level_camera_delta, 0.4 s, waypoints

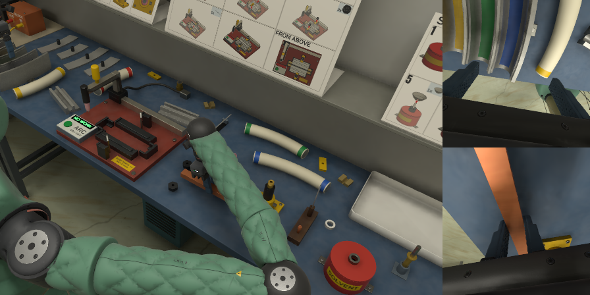R 50 939 825, 22 97 -14, 53 0 85, 24. L -787 824 1376, 0 100 0, 80 0 -60, 110. Camera 992, 6 68 73, 100 -8 0

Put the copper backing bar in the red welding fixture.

R379458589500502500477 L500501500500500500500
